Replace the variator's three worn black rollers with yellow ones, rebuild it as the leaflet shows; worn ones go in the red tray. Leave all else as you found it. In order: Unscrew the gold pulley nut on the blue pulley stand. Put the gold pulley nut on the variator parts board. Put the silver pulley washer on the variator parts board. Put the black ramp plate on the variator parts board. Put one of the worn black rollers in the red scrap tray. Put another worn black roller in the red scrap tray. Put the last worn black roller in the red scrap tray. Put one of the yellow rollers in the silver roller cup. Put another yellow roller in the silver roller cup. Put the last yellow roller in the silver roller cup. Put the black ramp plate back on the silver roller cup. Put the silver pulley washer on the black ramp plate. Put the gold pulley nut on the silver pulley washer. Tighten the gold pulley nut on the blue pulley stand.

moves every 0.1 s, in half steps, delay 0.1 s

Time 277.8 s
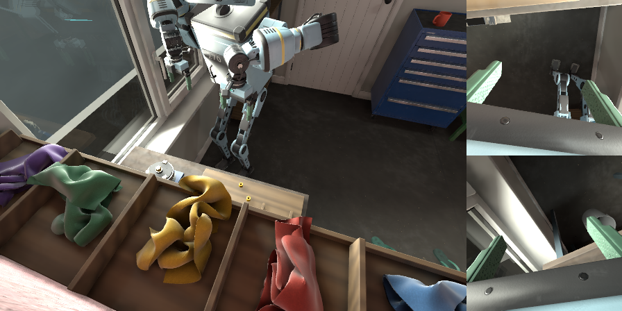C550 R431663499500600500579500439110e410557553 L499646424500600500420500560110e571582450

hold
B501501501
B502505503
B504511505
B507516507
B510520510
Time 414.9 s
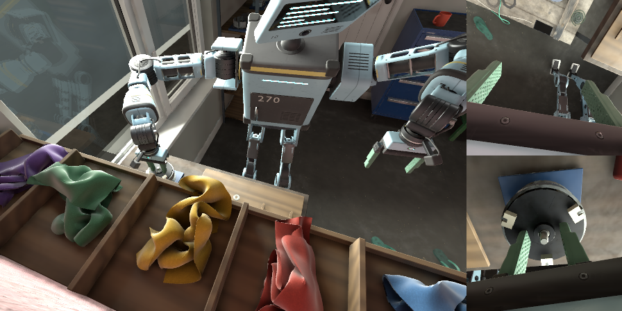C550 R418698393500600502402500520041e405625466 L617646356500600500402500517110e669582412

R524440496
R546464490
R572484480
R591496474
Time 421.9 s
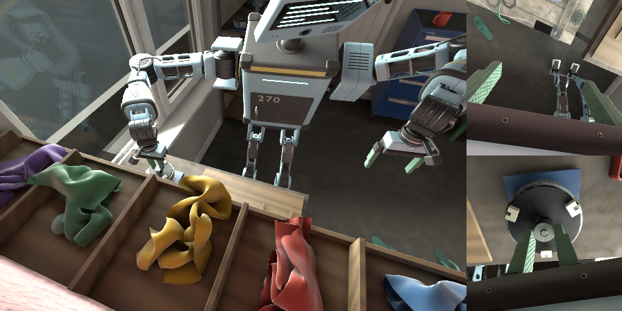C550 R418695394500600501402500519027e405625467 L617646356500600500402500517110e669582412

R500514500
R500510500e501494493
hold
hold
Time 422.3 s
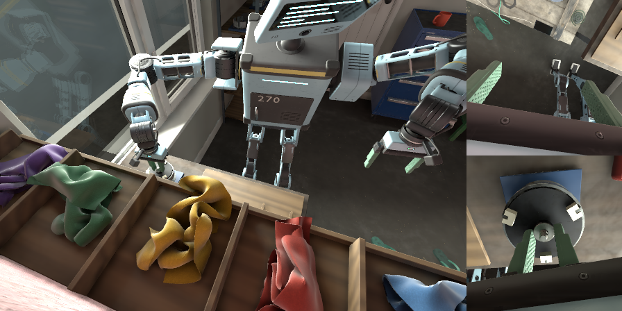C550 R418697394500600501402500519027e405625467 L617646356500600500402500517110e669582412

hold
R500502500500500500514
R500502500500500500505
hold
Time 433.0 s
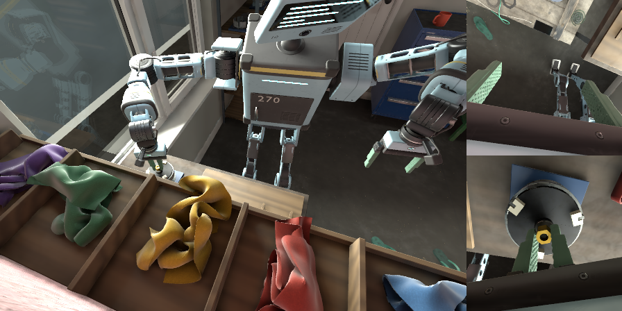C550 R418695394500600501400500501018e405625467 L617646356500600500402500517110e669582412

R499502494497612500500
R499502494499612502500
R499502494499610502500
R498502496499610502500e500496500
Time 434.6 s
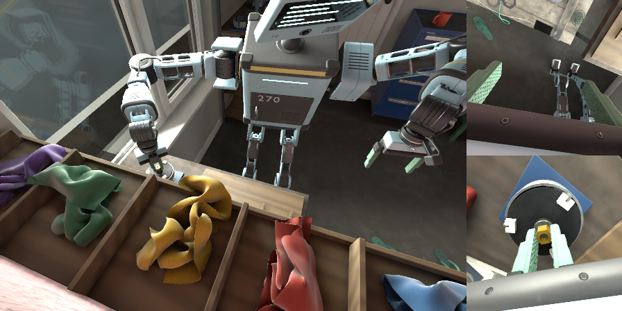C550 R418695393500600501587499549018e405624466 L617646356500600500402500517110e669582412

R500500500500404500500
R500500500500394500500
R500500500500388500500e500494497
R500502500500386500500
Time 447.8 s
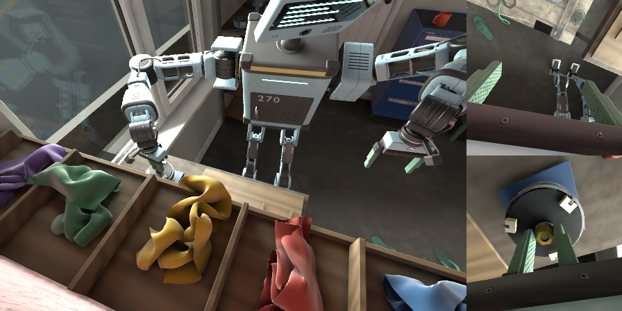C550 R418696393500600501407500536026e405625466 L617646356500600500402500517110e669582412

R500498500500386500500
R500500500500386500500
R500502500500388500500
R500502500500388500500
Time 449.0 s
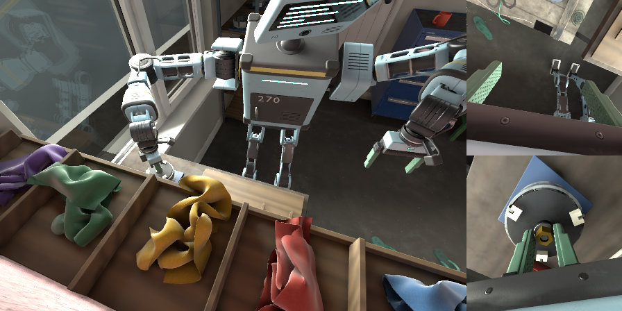C550 R418696393500600500558500419026e405624467 L617646356500600500402500517110e669582412

R500502500502430501500
R500498500500474500500
hold
R500500500
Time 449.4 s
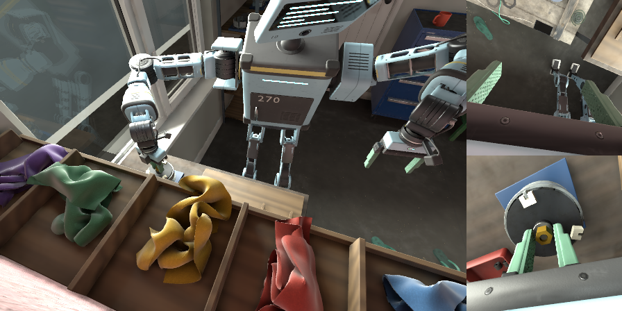C550 R418696393500600500586500449026e405625467 L617646356500600500402500517110e669582412

R500500500500502500487
R500502500500506500500
R500500500500512500500
R500500500500534500500
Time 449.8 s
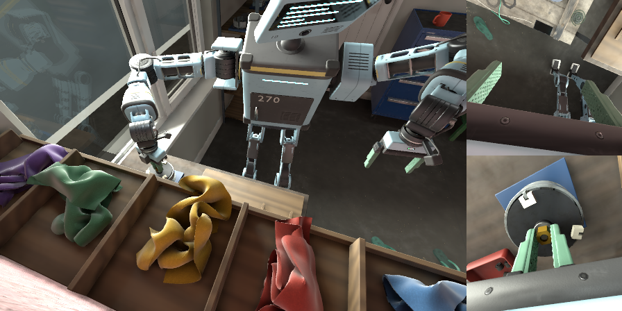C550 R418696393500600500585500447019e405625467 L617646356500600500402500517110e669582412

R500500500500560500500
R500502500500586500494e500494500
R500502500500604500500
R500502500500610500500
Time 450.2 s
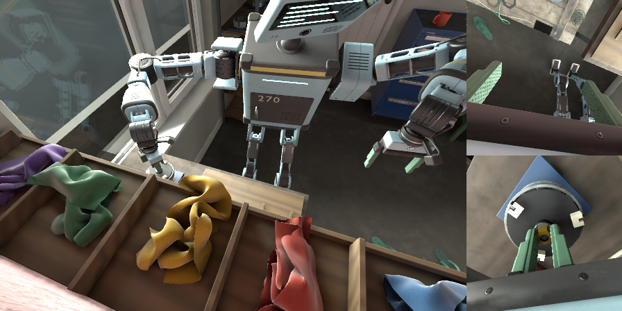C550 R418696393500600500547500412018e405624467 L617646356500600500402500517110e669582412

R500502500500612500500
R500502500500612500500
R500502500500612500500
R500502500500614500500e500496497
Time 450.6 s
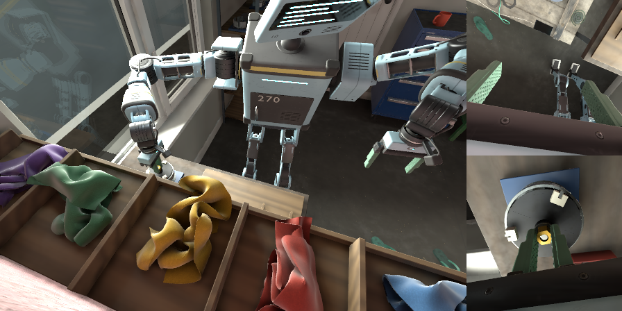C550 R418696393500600501466501406018e405625467 L617646356500600500402500517110e669582412

R500502500500614500500
R500502500500612500500
R500502500498612499500
R500502500498614499500
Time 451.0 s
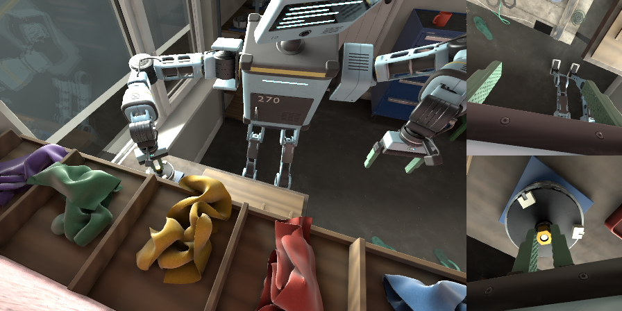C550 R418696393500600501407500464018e405624466 L617646356500600500402500517110e669582412

R500502500500614500500e500496500
R500502500500612500500
R500502500500612500500
R500502500500614500500
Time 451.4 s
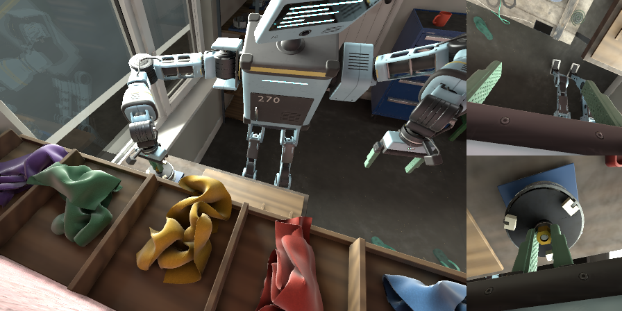C550 R418696393500600501411500546018e405624466 L617646356500600500402500517110e669582412

R500502500500614500500
R500502500500612500500e500496500
R500502500500612500500
R500502500500614500500
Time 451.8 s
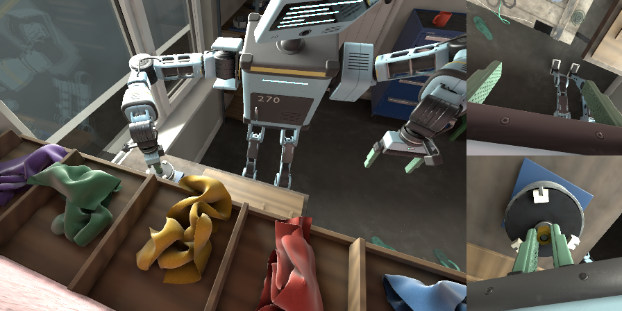C550 R418696393500600501476499597018e405625466 L617646356500600500402500517110e669582412

R500502500500614500500
R500502500500612500500
R500502500500612500500e500496500
R500502500500610500500
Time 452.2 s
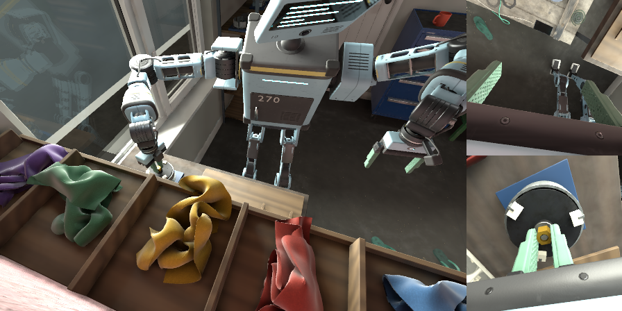C550 R418696393500600501557499582018e405625466 L617646356500600500402500517110e669582412

R500502500500576500500
R500502500500530500500
hold
hold
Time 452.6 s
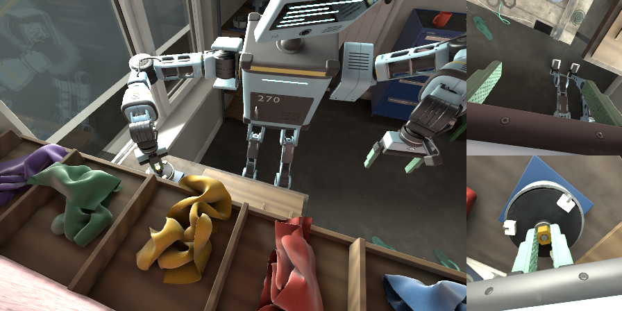C550 R418696393500600501587499549018e405625466 L617646356500600500402500517110e669582412

R500500500500464500515
R500500500500428500508
R500500500499404502500
R500500500499392502500e500496500
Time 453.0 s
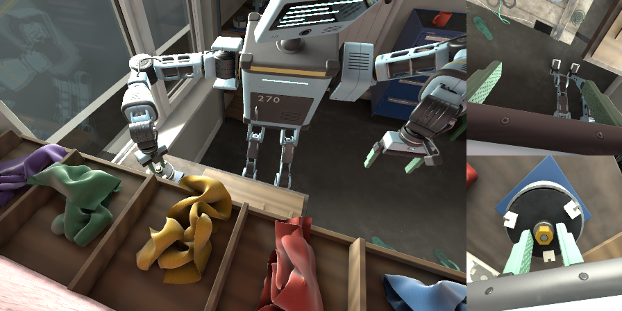C550 R418696393500600501565499576027e405625466 L617646356500600500402500517110e669582412

R500500500500388500500
R501498498500386500500
R500500500500386500500
R500500500500386500500
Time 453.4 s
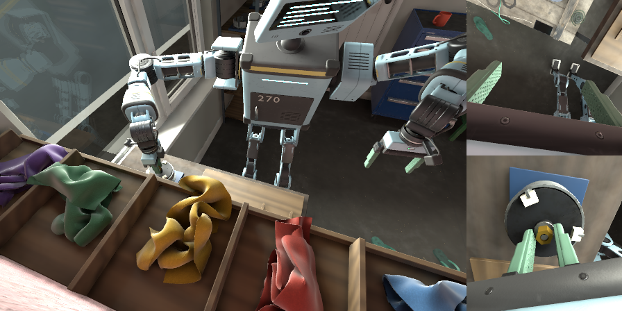C550 R418696393500600500486500599026e405625467 L617646356500600500402500517110e669582412

R500500500500386500500e500494497
R500502500502386501500
R500500500500386500500
R500500500500384500500
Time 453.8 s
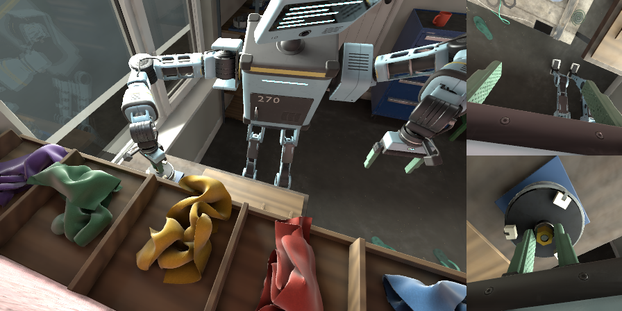C550 R418696393500600501416500554026e405624466 L617646356500600500402500517110e669582412

R499500502500386500500
R500500500500386500500
R500500500500386500500e500494500
R500500500500386500500
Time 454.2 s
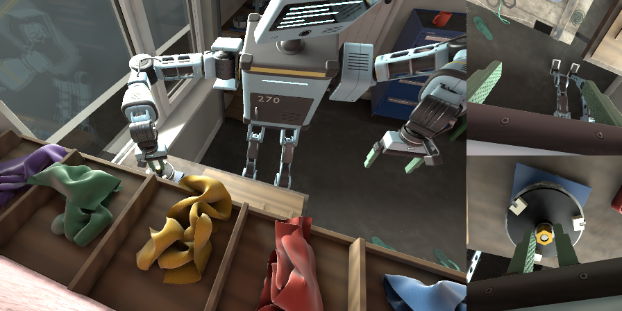C550 R418696393500600501404500471026e405625467 L617646356500600500402500517110e669582412

R500498497500386500500
R500502500500386500500
R500500500500386500500
R500500500500394500500
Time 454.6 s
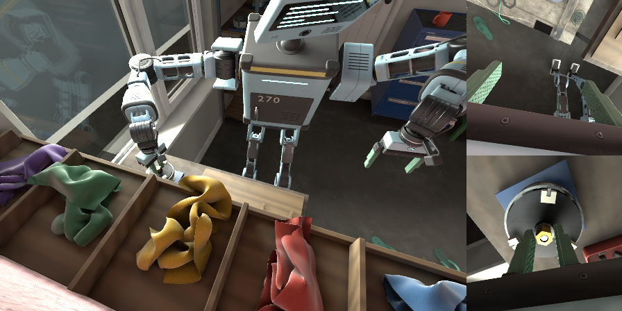C550 R418696393500600501459501409026e405625466 L617646356500600500402500517110e669582412

R500500500500434500500
R499500502500476500500
hold
R500500500
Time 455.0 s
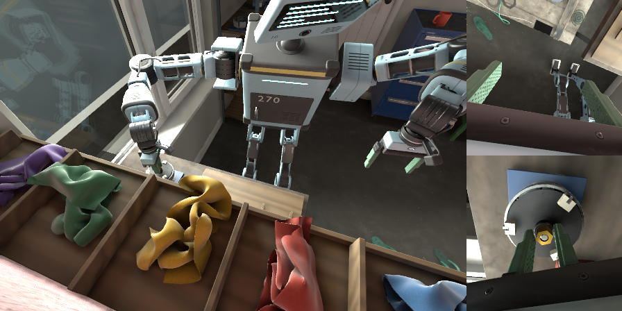C550 R418696393500600500499500400026e405625467 L617646356500600500402500517110e669582412

R501500498500502500474
R500500500500506500500
R500500500500514500500e500492500
R500500500500536500500
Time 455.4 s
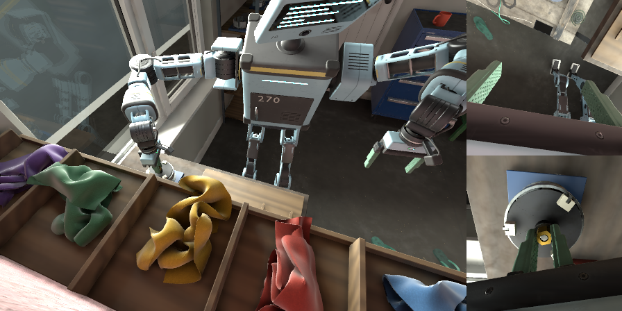C550 R418696393500600500496500400018e405625467 L617646356500600500402500517110e669582412

R500500500500562500500
R500500500500582500500
R500500500500594500500
R500500500500598500500
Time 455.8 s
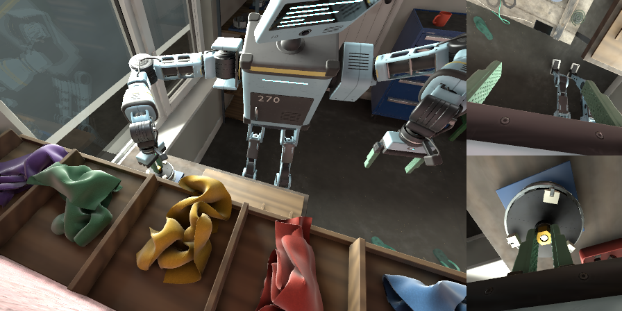C550 R418696393500600501448501414018e405624466 L617646356500600500402500517110e669582412

R500500500500600500500
R500500500500600500500e500494500
R500500500500600500500
R500500500500600500500
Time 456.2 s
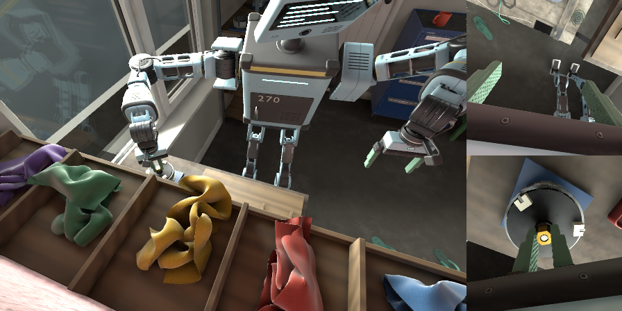C550 R418696393500600501404500473018e405624466 L617646356500600500402500517110e669582412

R500500500500600500500
R500500500500600500500
R500500500500600500500
R500500500500600500500e500496497
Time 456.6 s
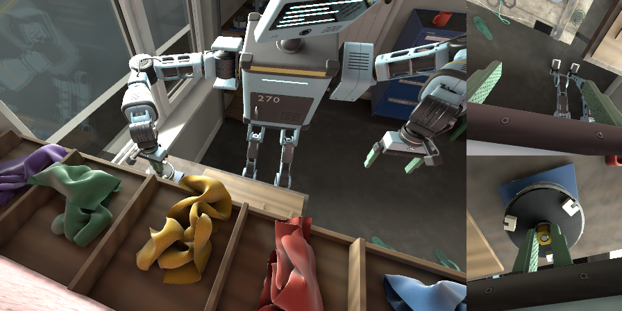C550 R418696393500600501411500546018e405625466 L617646356500600500402500517110e669582412

R500500500500598500500
R500500500500590500500
R500500500499580502500
R500500500499564502500
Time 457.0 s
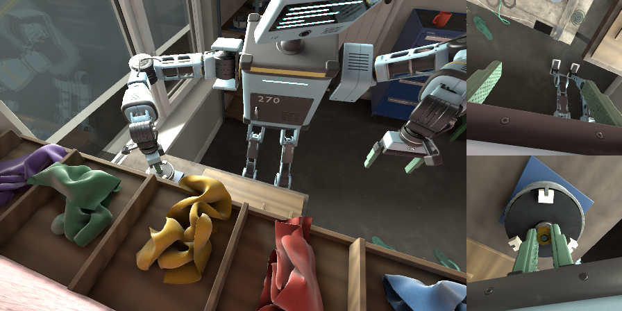C550 R418697393500600501462499592018e405625466 L617646356500600500402500517110e669582412

R500500500500548500500
R500500500500532500500
R500500500500522500500
hold
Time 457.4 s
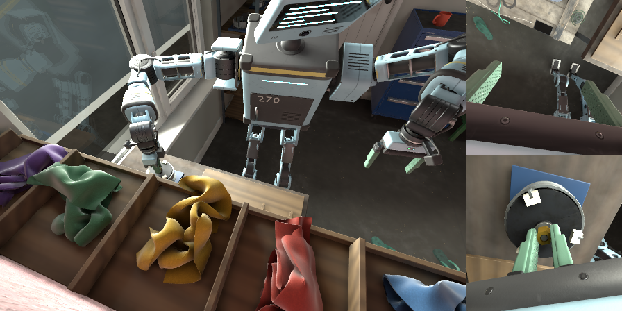C550 R418697393500600501492499600018e405625466 L617646356500600500402500517110e669582412

hold
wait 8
R500500500500502500500
hold
hold
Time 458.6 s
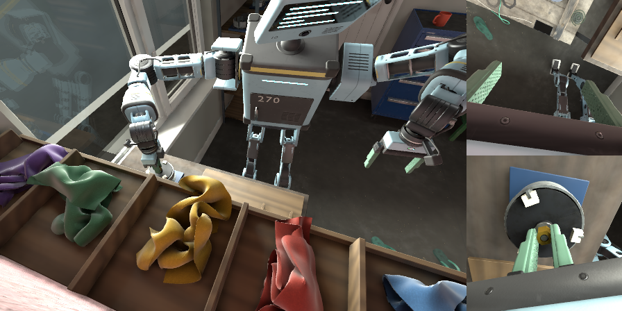C550 R418697393500600501495499600018e405625466 L617646356500600500402500517110e669582412

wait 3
R500500500500502500540
R500500500500502500540
R500500500500502500540
R500500500500500500536
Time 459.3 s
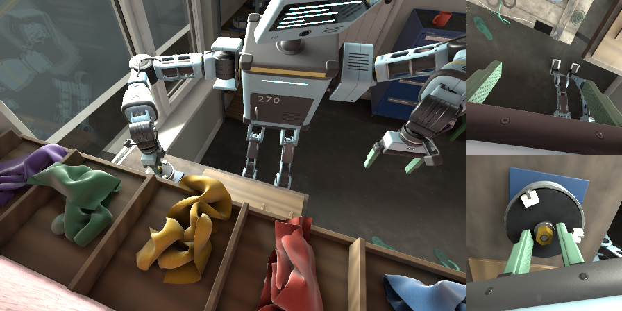C550 R418697393500600501496499600041e405625466 L617646356500600500402500517110e669582412

hold
hold
R500498500
R500478500
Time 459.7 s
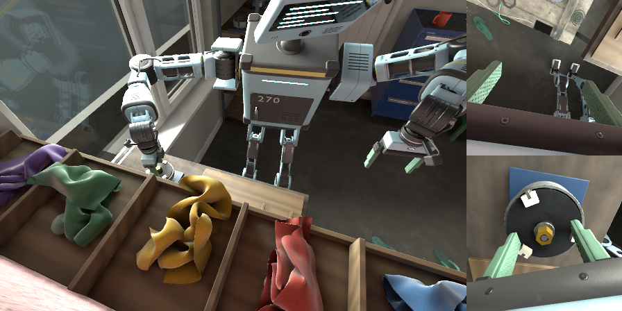C550 R418696393500600501496499600070e405625466 L617646356500600500402500517110e669582412

R502452501
R501432506500506500500e499482512
R500422513500516500500
R501422534500540500500
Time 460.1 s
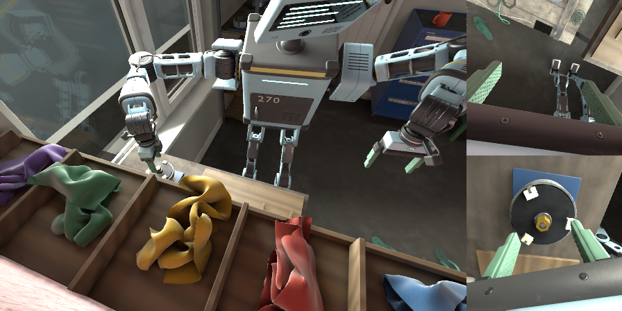C550 R418685394500600501499499600070e405623468 L617646356500600500402500517110e669582412

R504430554500564500500
R504432566500580500500
R503434571500586500500
R502444562501576498500
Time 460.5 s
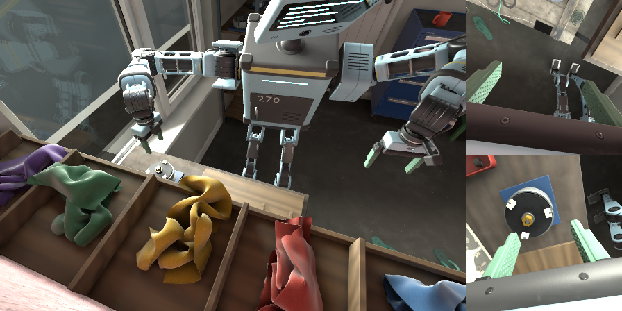C550 R419670406500600500547500588070e405623479 L617646356500600500402500517110e669582412

R503456548501560498500
R502474527503536500500
R500492510
hold
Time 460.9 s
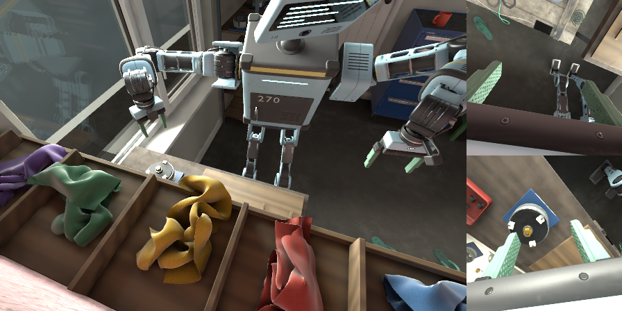C550 R419661414500600501576500565070e405625487 L617646356500600500402500517110e669582412

hold
hold
hold
hold
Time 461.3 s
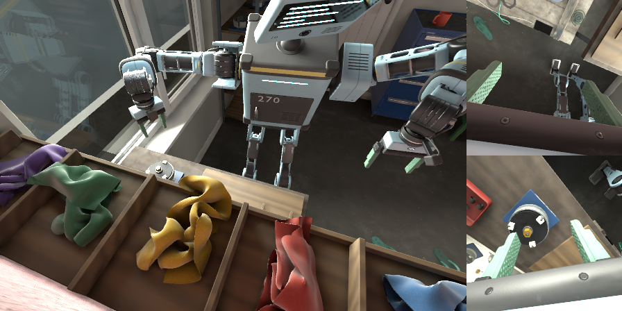C550 R419662414500600501576499565070e405624487 L617646356500600500402500517110e669582412

hold
hold
hold
hold
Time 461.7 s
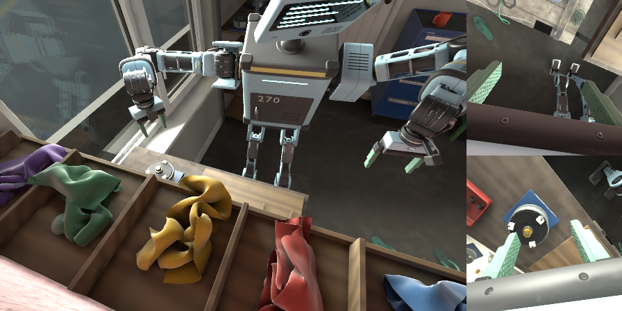C550 R419662414500600501576499566070e405624487 L617646356500600500402500517110e669582412

done
